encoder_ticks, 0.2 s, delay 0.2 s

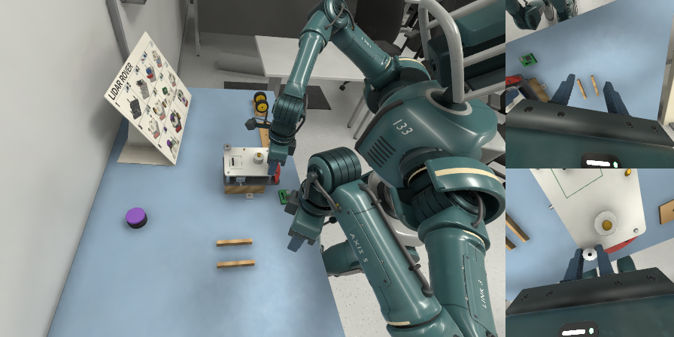R joints 122 0 -118 96 -57 63 79, 384 53 126, 0 0 -100, 2 -100 0, 25. L joints 100 75 -78 130 106 -105 42, 319 292 200, 0 0 -100, 26 97 0, 54. Torso joints 379. Base. Camera 436 550 675, 0 -66 -75, -98 -14 12
3434,2048,704,3140,1394,2767,2944,25,3190,2902,1158,3525,3259,852,2529,54,379,0,0,2048

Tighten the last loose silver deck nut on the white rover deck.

3472,2027,666,3142,1446,2731,3217,19,3190,2902,1158,3525,3259,852,2529,54,379,0,0,2048
